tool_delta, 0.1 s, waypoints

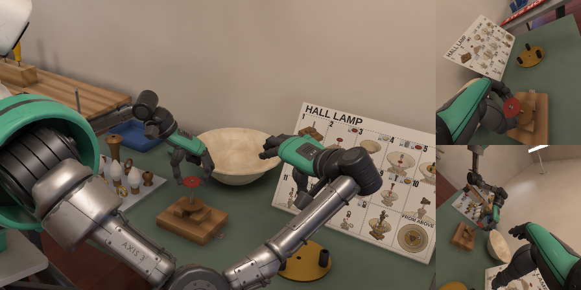R 140 513 829, -10 81 57, -62 -50 60, 96, tips 15 -12 123, 21 106 124, 4 106 125, -13 107 122, -28 104 102. L -57 644 1016, 1 100 -5, -100 1 -6, 39, tips 16 -19 124, 24 -73 126, 6 -72 125, -10 -43 56, -22 -42 51. Base. Camera 1504, 1 47 88, 100 -1 0

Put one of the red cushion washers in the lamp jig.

R501500499500500500500i500500500m500500500r500500500 L498500540500499500486t501485497i499508499m500507498r500500500l501501501 B500500499
